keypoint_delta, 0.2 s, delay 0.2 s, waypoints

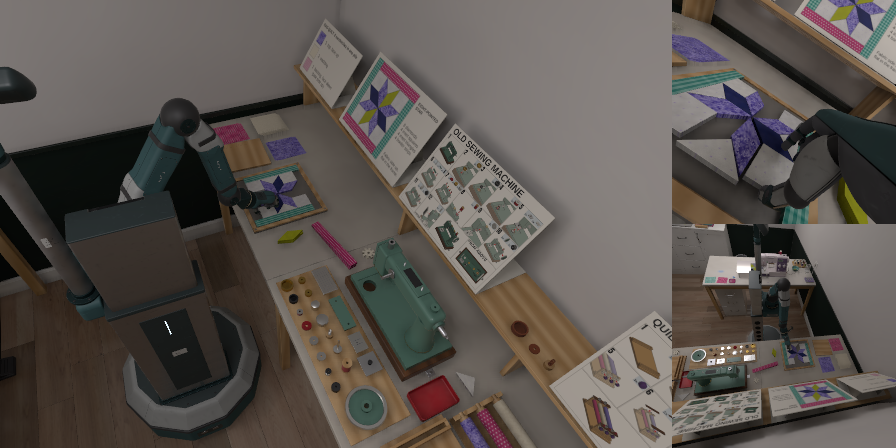R -180 1214 1124, 5 97 25, 89 -16 43, 38, tips 15 11 124, 15 84 126, 6 43 74. Base. Camera 1247, 5 75 66, 100 -7 0

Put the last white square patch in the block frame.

R494488530524496511477504488t500518501i500479500m500500499 B500500500
